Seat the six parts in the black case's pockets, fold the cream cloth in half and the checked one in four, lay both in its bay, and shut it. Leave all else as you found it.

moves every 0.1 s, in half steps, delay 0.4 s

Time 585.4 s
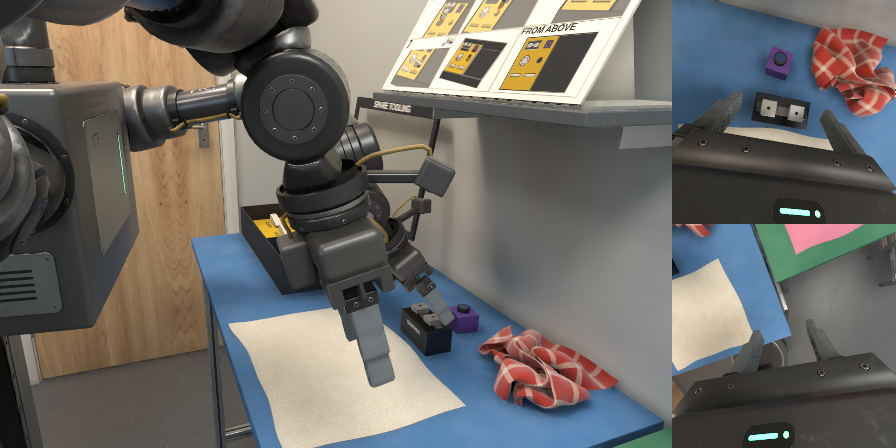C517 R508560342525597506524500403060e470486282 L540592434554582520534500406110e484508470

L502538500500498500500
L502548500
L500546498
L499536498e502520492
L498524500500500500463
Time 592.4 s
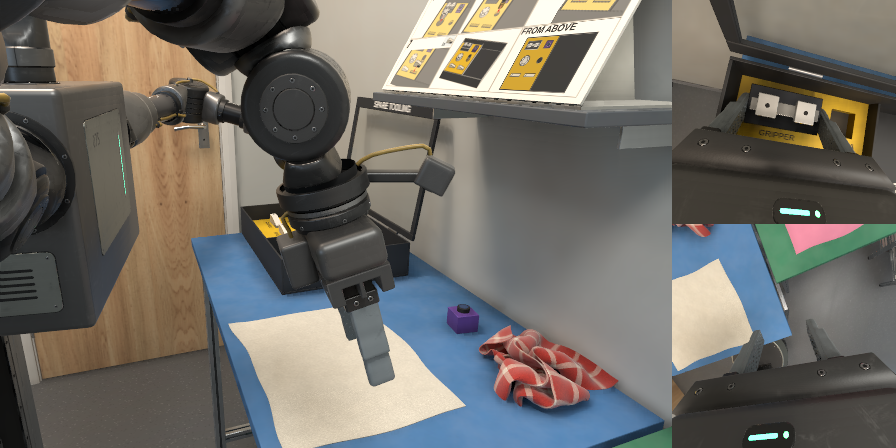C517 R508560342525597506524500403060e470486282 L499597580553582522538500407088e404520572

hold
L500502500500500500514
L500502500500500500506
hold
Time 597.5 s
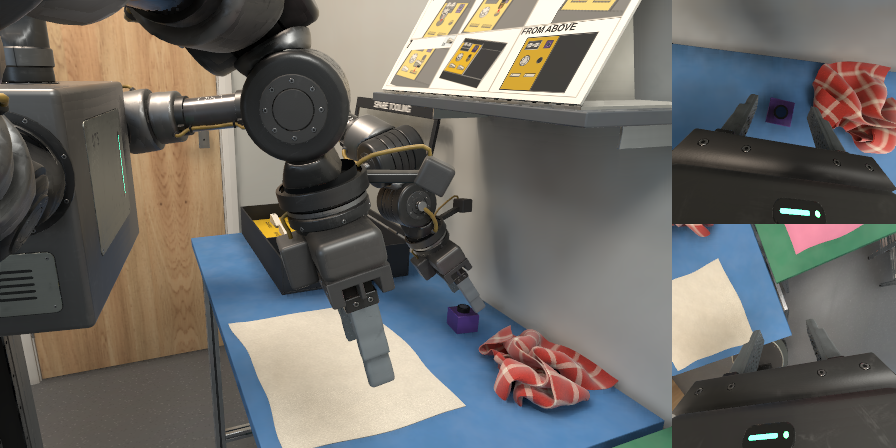C517 R508560342525597506524500403060e470486282 L559595445556582514525500403070e485515479

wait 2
L498522501500502500500
L498544501500504500500
L498550501500504500500
L500536502500502500460
L500518502500500500460
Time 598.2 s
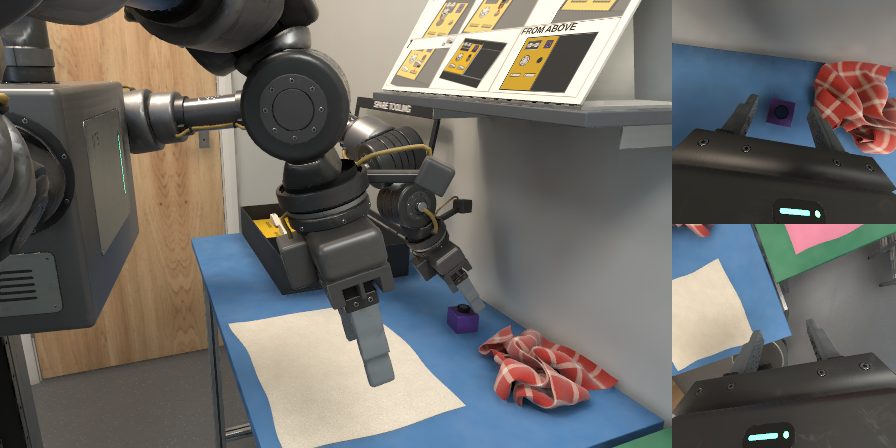C517 R508560342525597506524500403060e470486282 L559595445556582514525500403070e485515479

L498506500500500500460
L500500498500500500469
L500500500
L500500500
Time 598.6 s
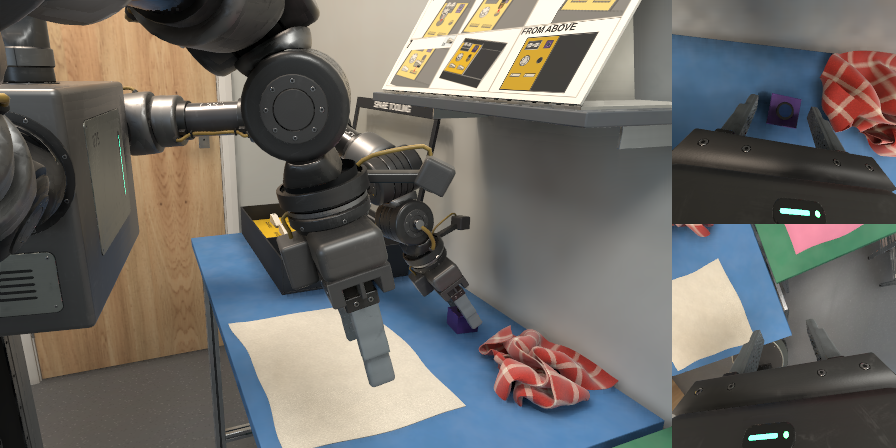C517 R508560342525597506524500403060e470486282 L558603446556582513523500403070e486520480

hold
hold
hold
hold
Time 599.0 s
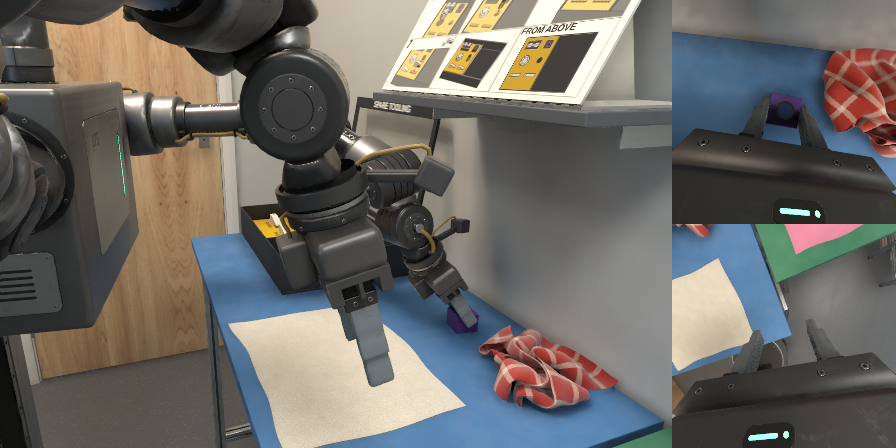C517 R508560342525597506524500403060e470486282 L558604446556582514523500403039e486521480

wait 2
L498500501
L492494508
L481486518
L465476535
L449466549
L433458566500498500500
L422452578e473442594
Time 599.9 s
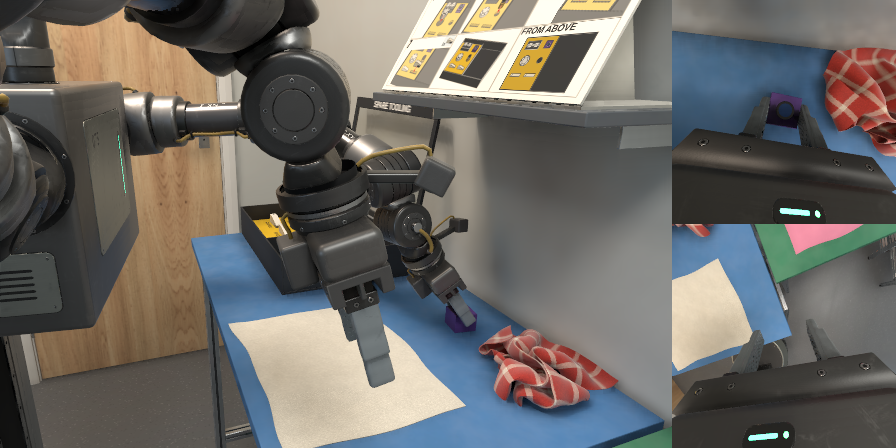C517 R508560342525597506524500403060e470486282 L557604446556582513523500403039e486521481

L415446588500496500500
L417442595500494500500
L426438601501492502500
L440436605501492502500
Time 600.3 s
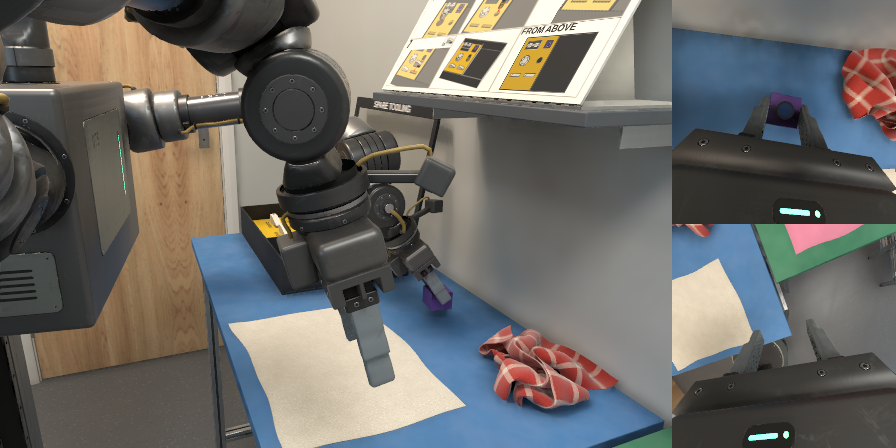C517 R508560342525597506524500403060e470486282 L547597457556582513524500403039e484514493

L455442602
L463452602500494500500e436464587
L467472609500494500500e433482589
L467488620500492500500e428500594
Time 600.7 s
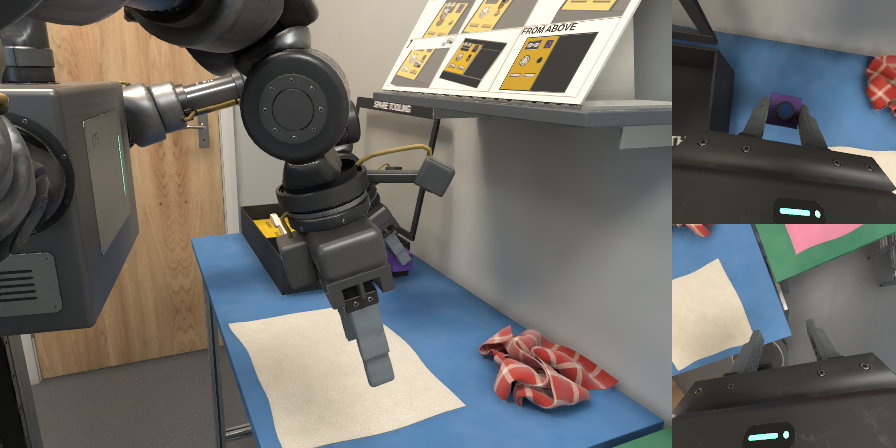C517 R508560342525597506524500403060e470486282 L531585475556582516527500404039e476503513

L465506629500492502500e420518600
L464514631500494500500e413526596
L464518633500494500500e408532591
L464520631500494500500e403540586
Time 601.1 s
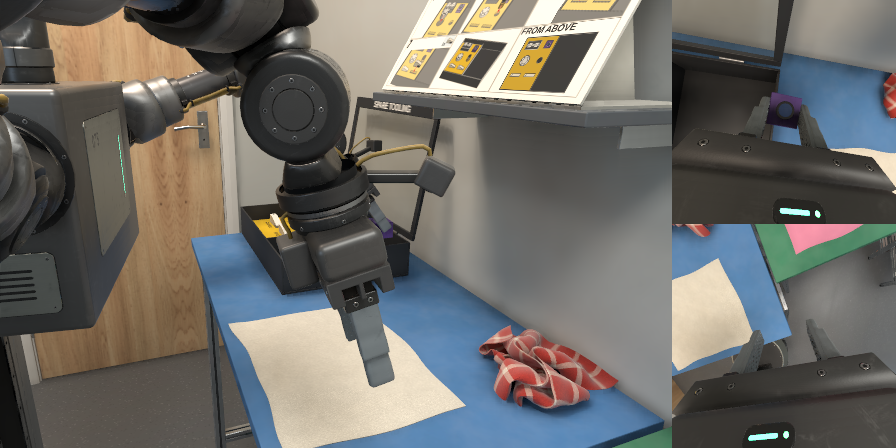C517 R508560342525597506524500403060e470486282 L524577496555582518531500405039e463496531

L466522632500494500500e401542577
L467526628e402540565
L470530614
L473534596500498500500
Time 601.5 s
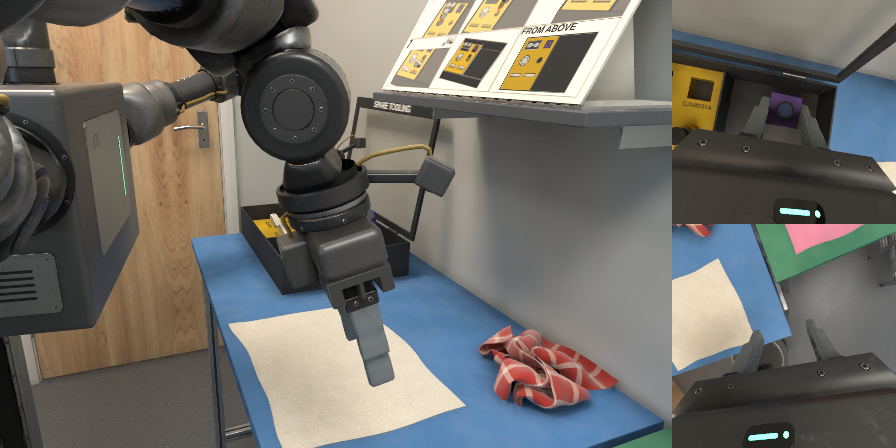C517 R508560342525597506524500403060e470486282 L517580522554582520535500406039e446501551

L481536571
L487534552
L492528533
L495518521
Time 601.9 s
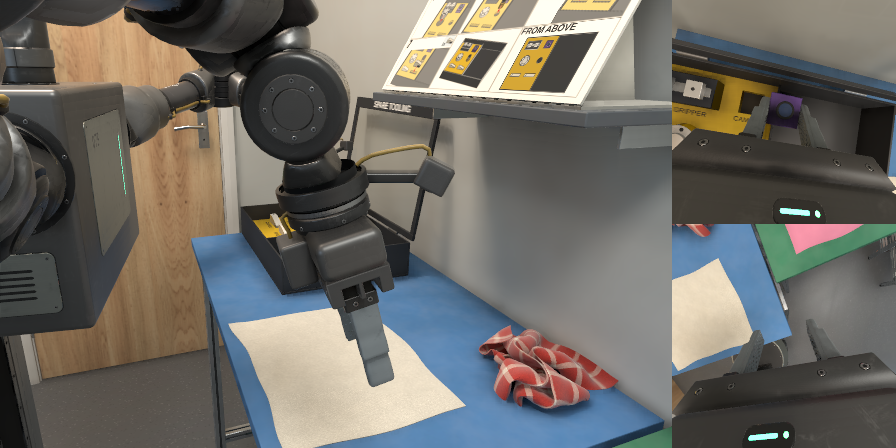C517 R508560342525597506524500403060e470486282 L511586546553582521537500407039e428509564

L498510510
hold
hold
hold
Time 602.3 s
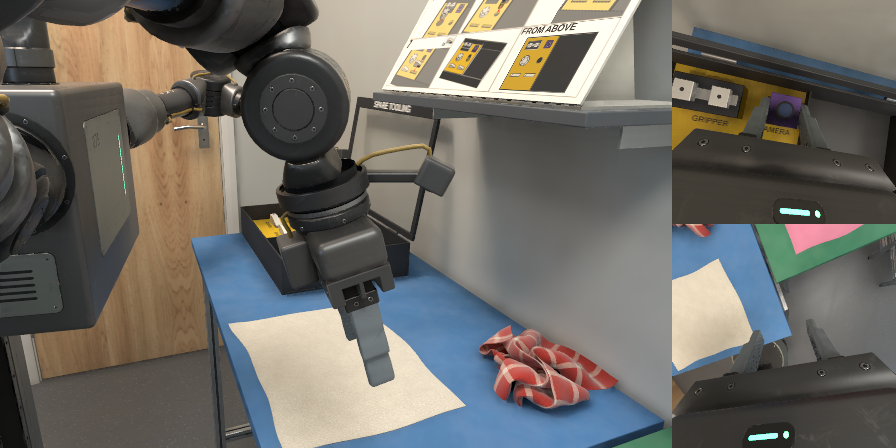C517 R508560342525597506524500403060e470486282 L509592556553582521538500407039e420515568

hold
hold
hold
L500498498
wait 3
L498502500
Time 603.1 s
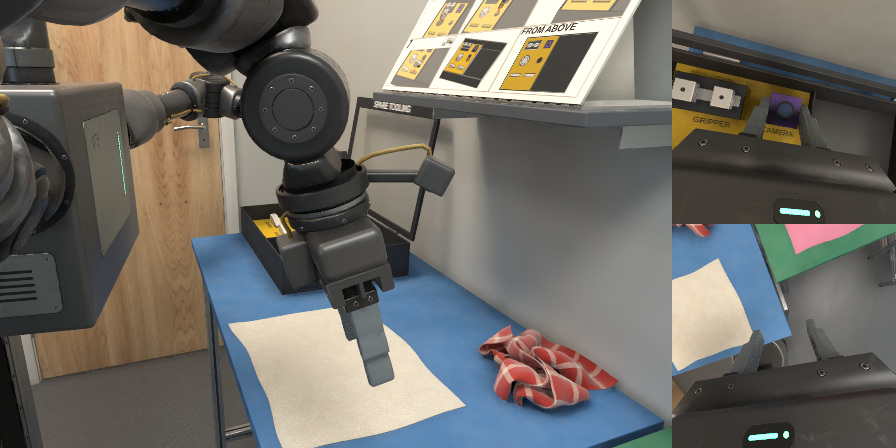C517 R508560342525597506524500403060e470486282 L508593557553582522538500407039e419516568

L498506500500500498500
L500510500
L500512500
L500512500
L500512500
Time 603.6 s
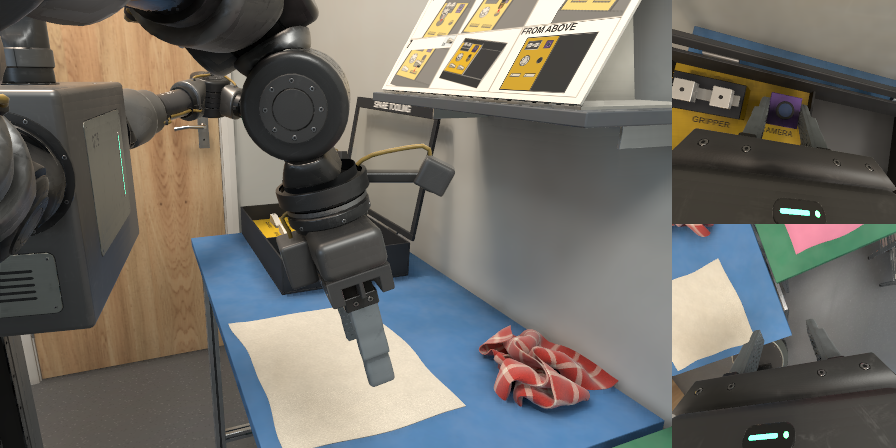C517 R508560342525597506524500403060e470486282 L508593557553582522538500407039e419516568

L500512500
L500512500
L500512500
L500512500
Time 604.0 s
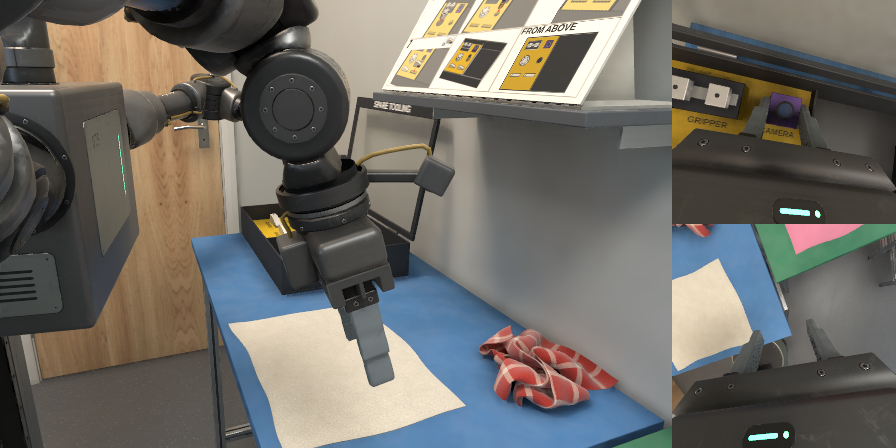C517 R508560342525597506524500403060e470486282 L508595557554582522538500407039e419517568

L500510500
hold
hold
hold
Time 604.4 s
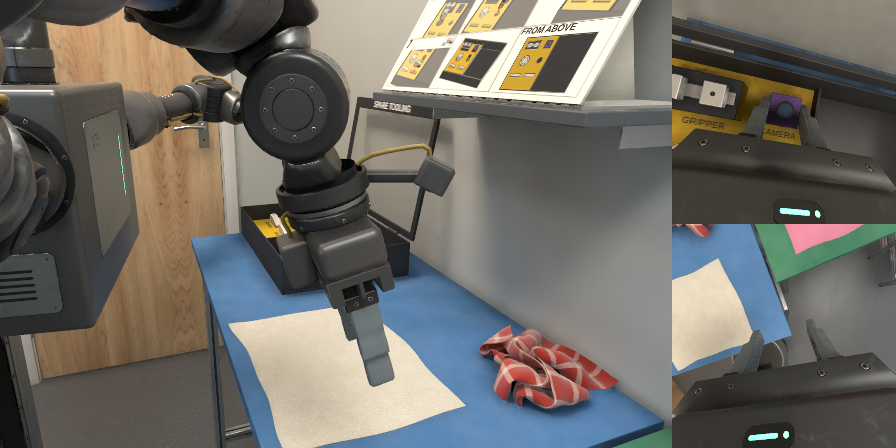C517 R508560342525597506524500403060e470486282 L509598557554581522538500407039e420518568

L498504500500500500514
L498504500500500500510
hold
hold
hold
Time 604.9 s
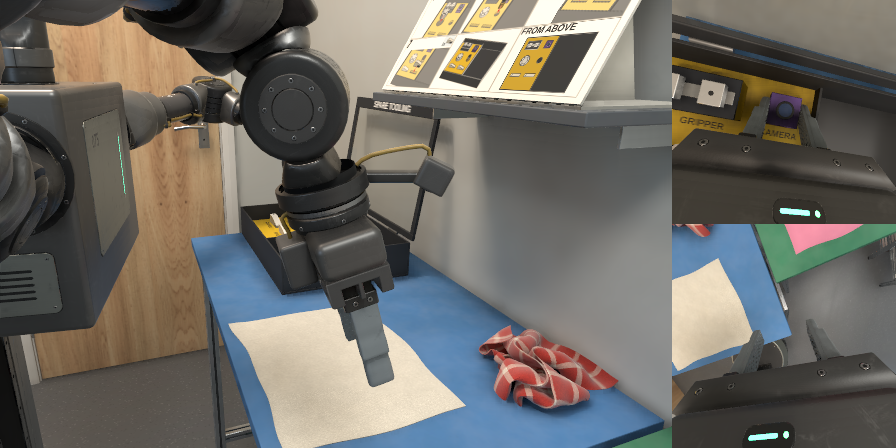C517 R508560342525597506524500403060e470486282 L509599557554581522538500407039e420519568

hold
L502494500
L502476500
R505502514 L501458496e499474498
R513508538 L498452489
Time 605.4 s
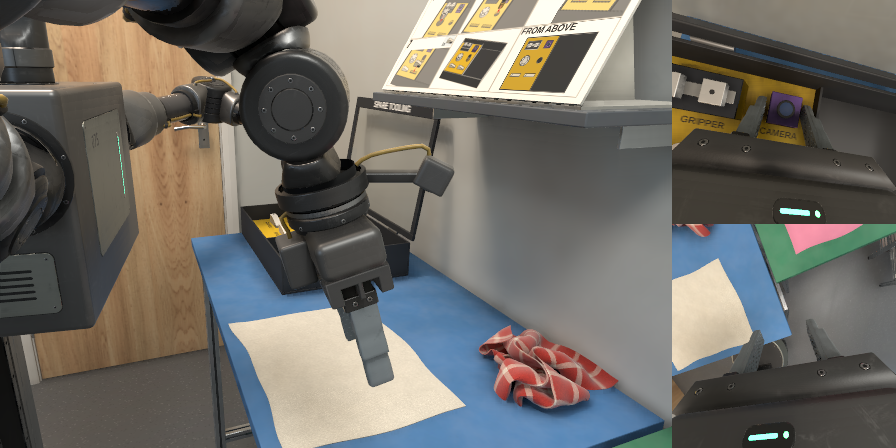C517 R508560342525597506524500403060e470486282 L508599557554581522538500407049e419519569

R518516568500498502500 L500454473
R518524595499496506500 L503462451500500502500
R504530610498494510500e576462611 L504472425499500506500
R486536616497494514500e575468623 L502478398497500512500
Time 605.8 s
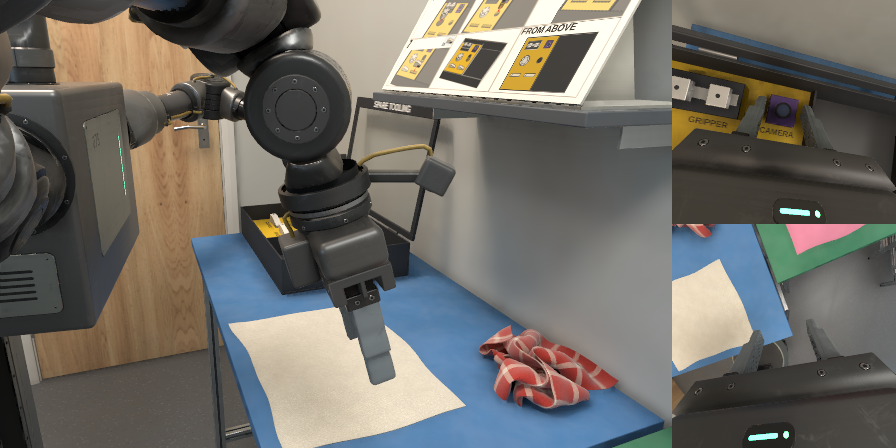C517 R509560344525597506524500403060e471486282 L508593556554581522538500407049e419517568

R466542617496492516500e571478630 L503480377494500515511
R449546615496492516500e565492631 L501486367491500519500
R432548611496490517500e556498633 L502488365491500520500
R419550606496490517500e548506635 L500490362492502523500
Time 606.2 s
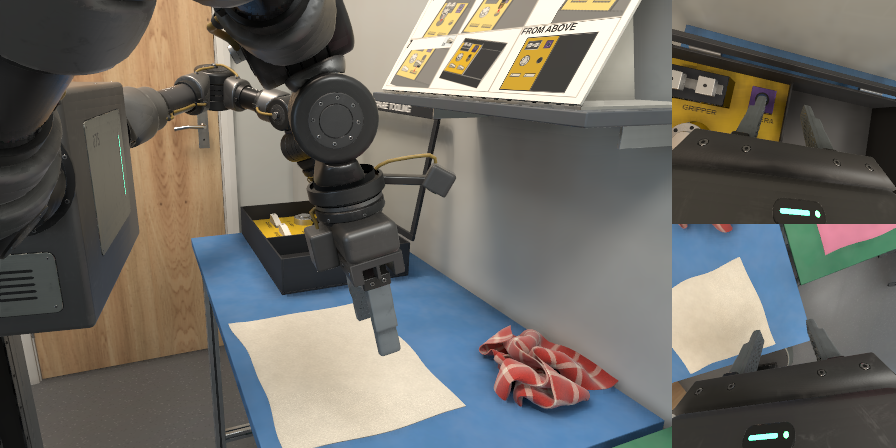C517 R511565363520598505526499404060e484479299 L509586545552583521538500407049e424511566

R409548595496492516500e538510633 L500490364492502523500
R401548585497494512500e528516632 L500492362490500524500e584450399
R399544576498494510500e518518628 L501494360490500524500e575452393
R409538562500496508500e507518615 L500498364490500524500e569470395
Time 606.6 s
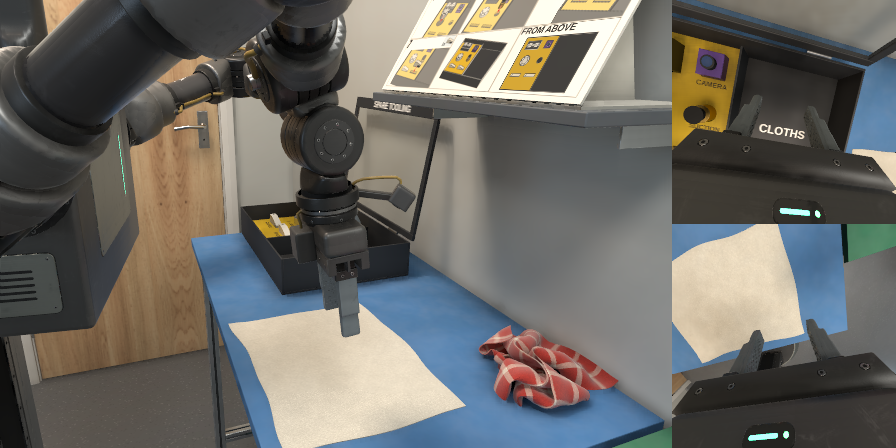C517 R503573383511599502531499405060e497476326 L509584523543588517538500407060e442502554

R424530550e501516597 L500504362490500524500e566492399
R444524536 L504510363490500524500e564506398
R466514523 L508512364490502522500e558514395
R484506508 L514512366491502520500e551516393
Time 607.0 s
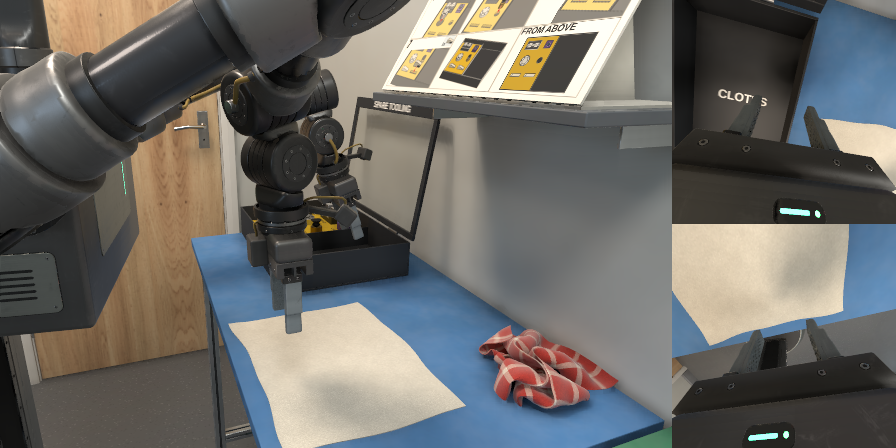C517 R482583402502600500536499407060e503479353 L509582492527596511537501407060e459493534

L518514366491500518500
L524514368492500517500
L526514377493500513500
L526512393
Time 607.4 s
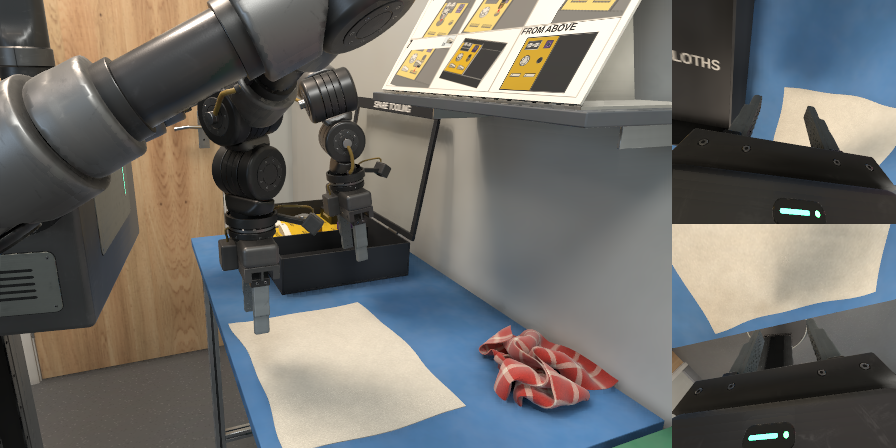C517 R472587408500600500536500407060e503482369 L510584469513599506537501407060e472493513

L523510415500500502500
L517506436
L512502460
hold
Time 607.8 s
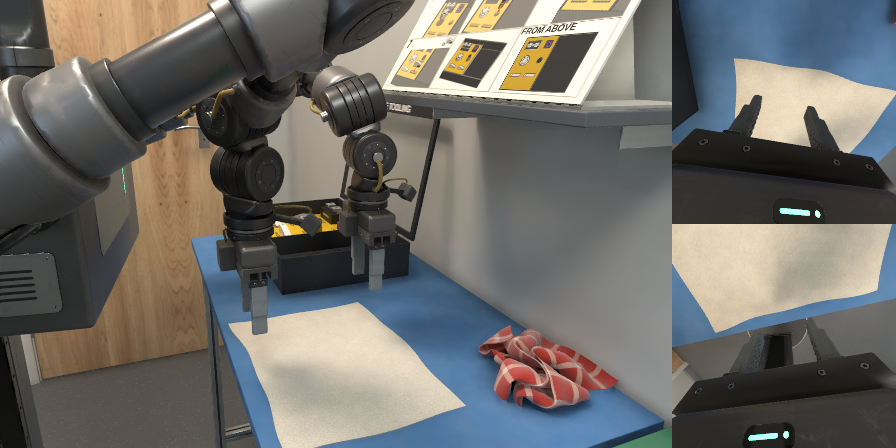C517 R472588408500600500536500407060e503482369 L515587440500600501537500407060e480497490

L501500496
hold
hold
R504518499 L510518500
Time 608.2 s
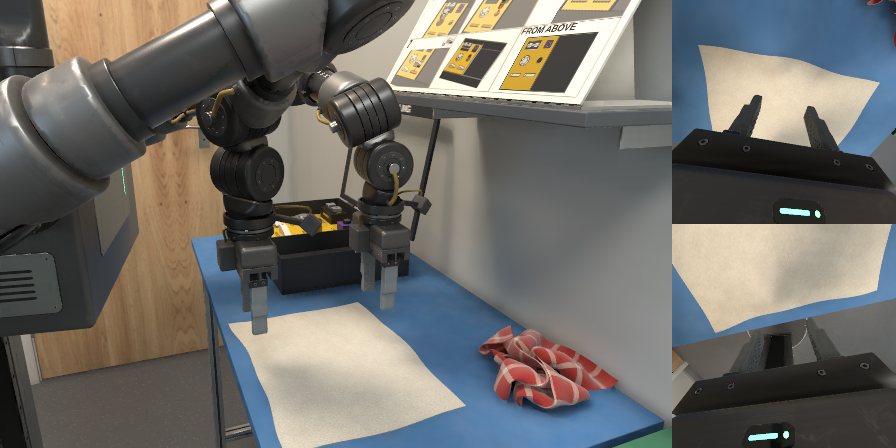C517 R472588408500600500536500407060e503482369 L518588428500600501537501407060e482500475

R510538500 L520538503
R516556502 L530556503
R518560502 L536560505
R515558499 L533558502
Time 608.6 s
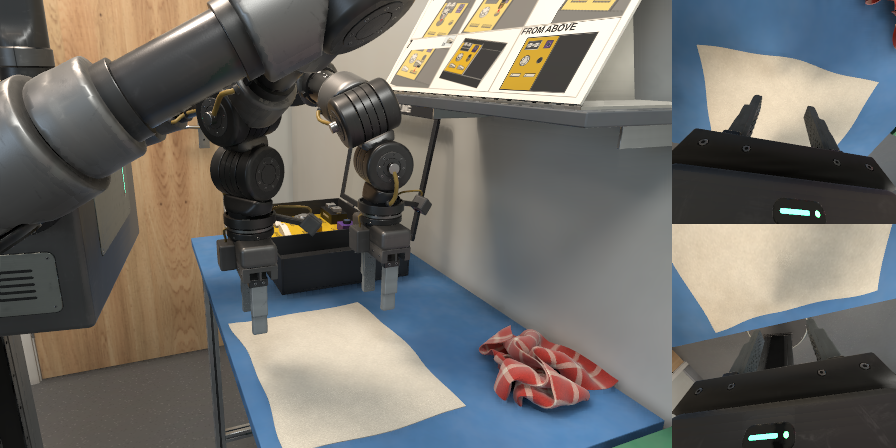C517 R472588409500600500536500407060e503482369 L518588428500600501537501407060e482500475

R510552500 L526552502
R506542499 L518542500
R504534501 L510534500
R502526500 L504528501
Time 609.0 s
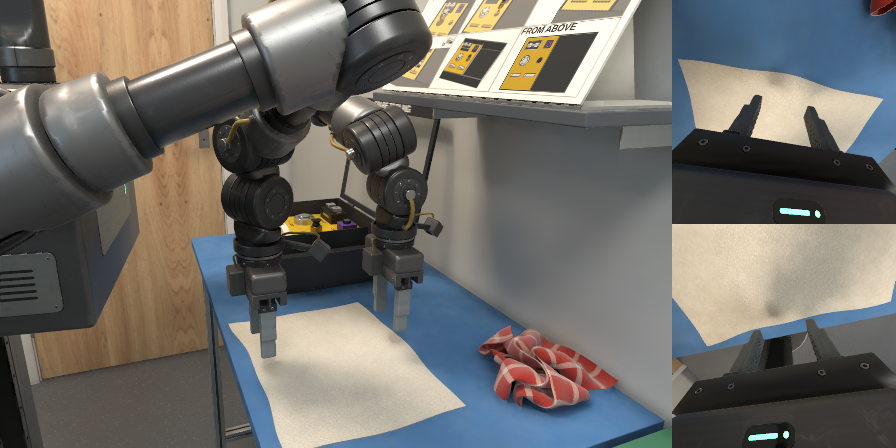C517 R475598409500600500536500407060e507491371 L524599429500600501537501407060e484508472

R500522500e502516511 L500522500
R500518500 L500518500
R500512500 L500512500
R500508500 L500510500
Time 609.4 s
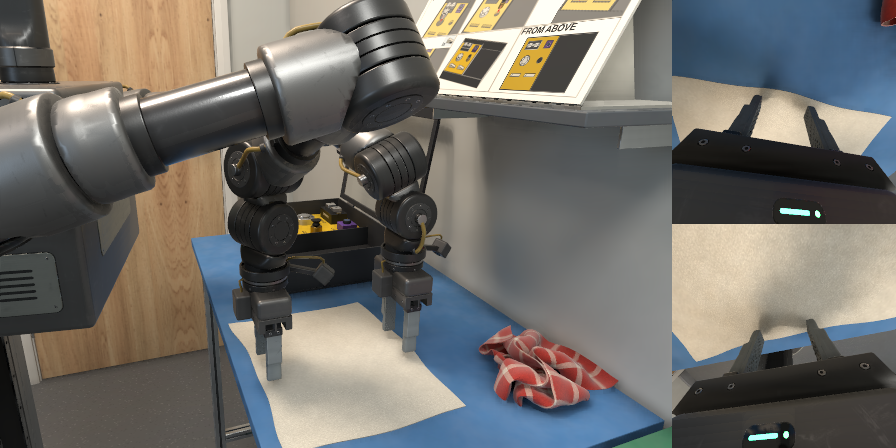C517 R476607409500600500537500407060e510500373 L527607429500600501537501407060e484515468

hold
hold
L500508500
R500506500500500500490 L500506500500500502490
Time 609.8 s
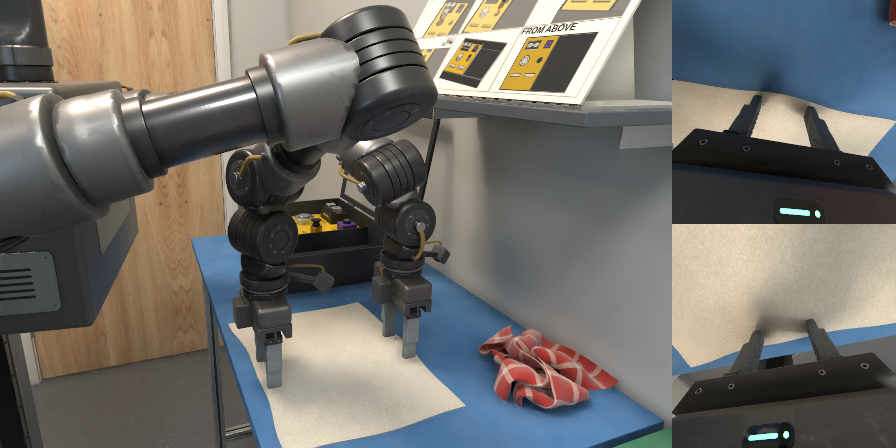C517 R476609409500600500536500407060e510503374 L527609429501600500537500407060e485517468

R500506500500500500490 L500506500500500502490
R500506500500500502490 L500506500500500500490
R500506500500500502490 L500506500500500500490
R500506500500500500490 L500506500500500500490
R500506500500500500490 L500506500500500502490
R500506500500500500490 L500506500500500500490
R500506498500500500490 L500506500500500500490
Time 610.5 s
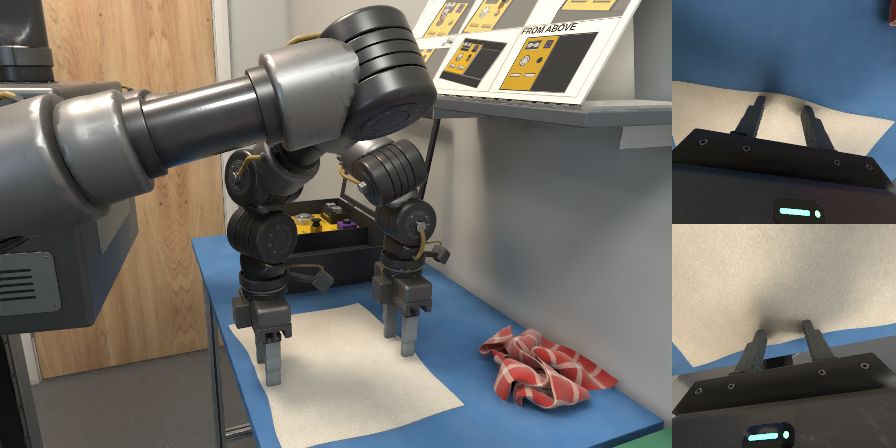C517 R476609409500600500536500407051e510503374 L527609429501600500537500407051e485517468

R500506498500500500490 L500506500500500500490
R500506498500500500490 L500506500500500502490
R502506500500500502490 L500506500500500502490
R502506500500500502490 L500506502500500500490
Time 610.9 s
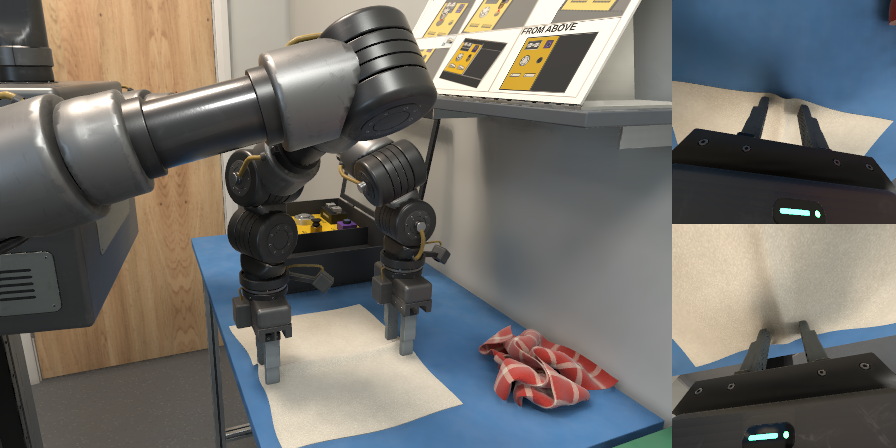C517 R476609409500600500536500407042e510503375 L527609429500600500537500407041e485517468

R502506500500500500491 L500506502500500500490
R500506500500500500493 L500506502500500500490
L500506500500500502490
R500506500 L500506500500500502493
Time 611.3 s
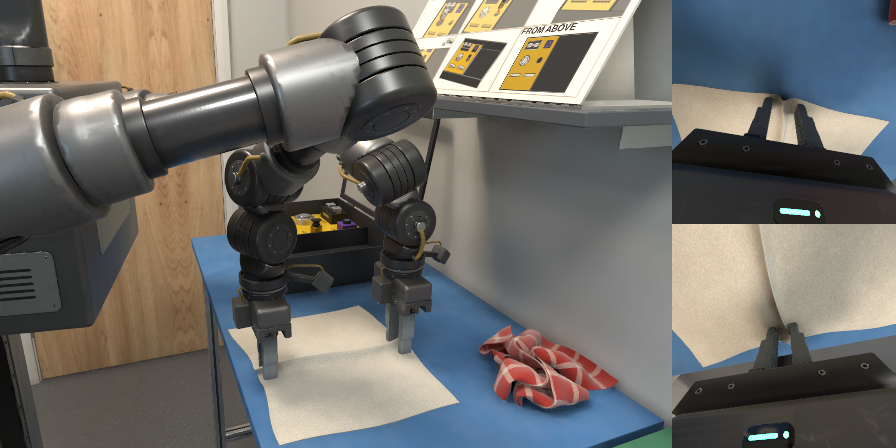C517 R476609409500600500536500407017e510503374 L527609429500600500537500407028e485517468

L500506500500500500493
L500506500500500500500
hold
hold
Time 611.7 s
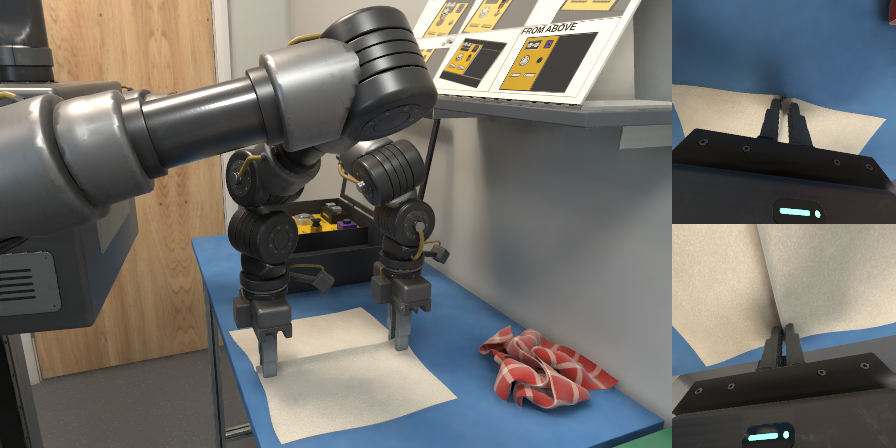C517 R476609409500600500536500407007e510503374 L527609429501600500537500407013e485517468

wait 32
R500504500 L500504500
R500494500 L500494500
R500480500 L500480500500500500495
R500460500500498500495 L500460500499500498500
R498444500 L498444500497500495500
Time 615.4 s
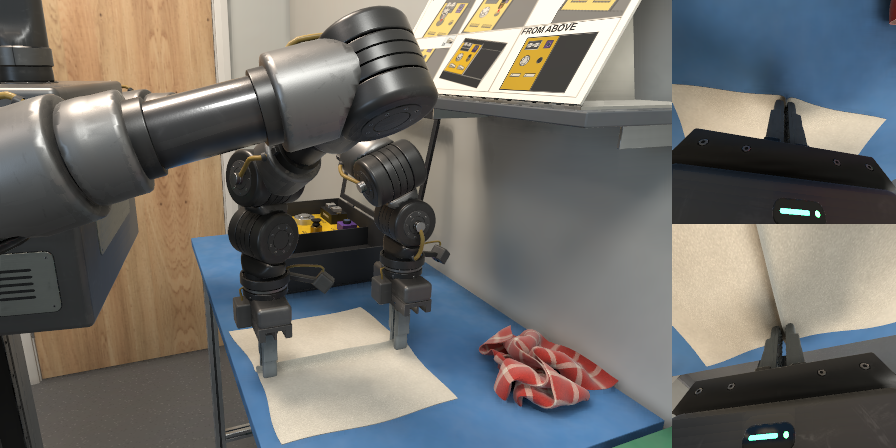C517 R476609409500600500536500407007e510503374 L527609429501600500537500407004e485517468

R500430500 L498430501492500490500e493446546
R500420500 L498420500486500482500e490438568
R501412502 L500408500481500475500e483434586
R501408502 L498402500480500473500
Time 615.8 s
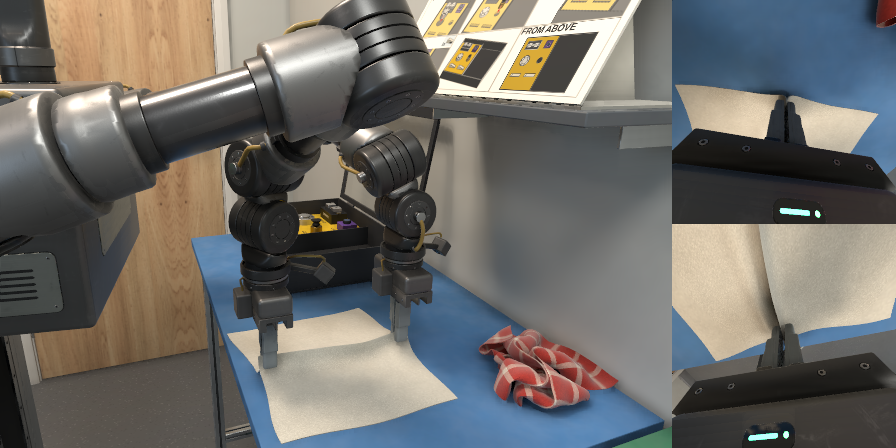C517 R476604409500600500537500407003e509499373 L527604429501600500537499407002e485514469

R501408506500504500500e462424462 L498404500480502473500
R503414511502506499500e461430466 L500410500480506473500
R505428522507510498500e467446476 L506424501482510471500
R506444534511516497500 L511440505486514472500
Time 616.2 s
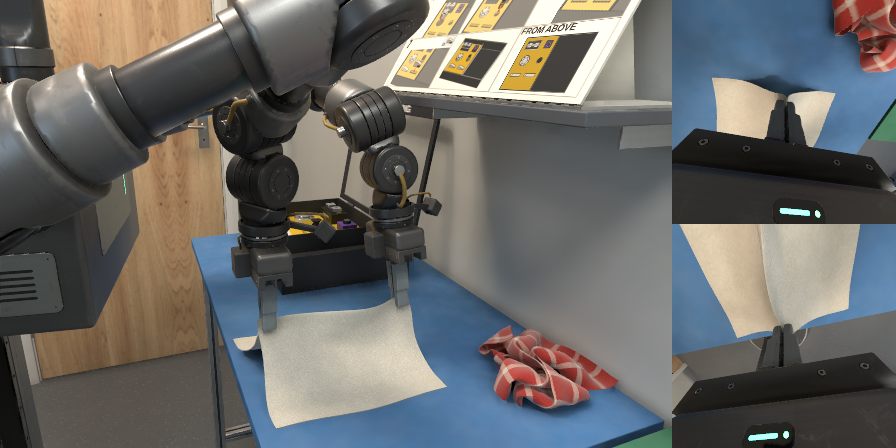C517 R476588409500600500537500407002e505485368 L527588429515598490536485408002e483503481

R507462547514522495500 L515462508492520473500
R510478554516526494500 L519478509496524474500
R509488556516526494500 L518488509497524477500
R508492551516524494500 L519494509499520479500
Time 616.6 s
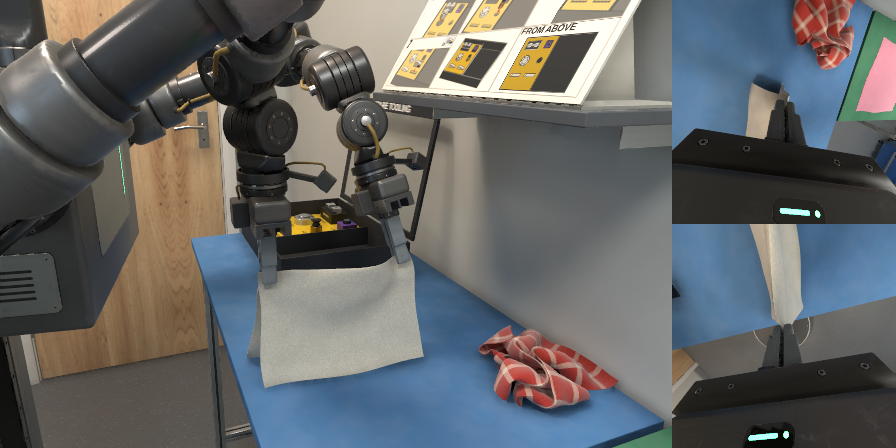C517 R477572412502600503532503405002e497471361 L527570429533592477527468409002e478493497

R505496540514518495500 L515496506500516484500
R503498530511514497500 L510498502499512487500
R502498517507508498500 L506498501500508492500
hold
